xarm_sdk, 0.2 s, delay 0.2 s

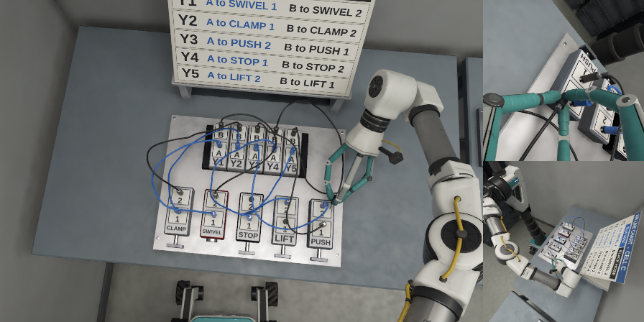R 478 -287 59, -70 28 -66, 2 93 37, 8, tips 0 -10 198, 9 4 198, -10 6 198. Base. Camera 310 -67 1083, 24 1 -97, 2 -100 -1
arm.set_servo_cartesian([477.6, -287.1, 59.2, 150.4, -40.9, -160.9])
arm.set_gripper_position(39)
arm.move_thumb(0.0, -10.2, 197.5)
arm.move_index(8.8, 3.8, 198.2)
arm.move_middle(-9.7, 5.9, 197.7)
base.move(0.0, 0.0, 0.0)

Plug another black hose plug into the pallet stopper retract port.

arm.set_servo_cartesian([477.7, -286.8, 59.1, 150.4, -40.9, -160.9])
arm.set_gripper_position(0)
arm.move_thumb(0.0, -5.3, 196.1)
arm.move_index(-2.4, 1.5, 193.9)
arm.move_middle(1.0, -1.3, 192.8)
